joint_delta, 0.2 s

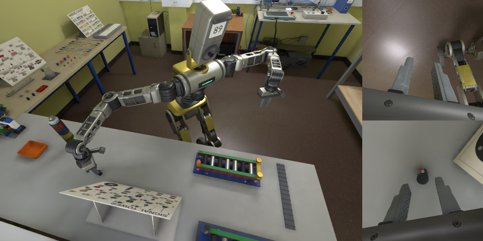R joints 99 121 -100 72 -94 86 -139, 89 -716 846, 0 0 -100, 100 1 0, 40. L joints 93 79 -86 130 -85 96 27, 321 300 926, 0 0 -100, -41 -91 0, 30. Torso joints 346. Base. Camera 697 -543 1665, -57 35 -74, 56 83 -4

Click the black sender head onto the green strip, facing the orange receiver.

R500501498502499497502500 B500500500
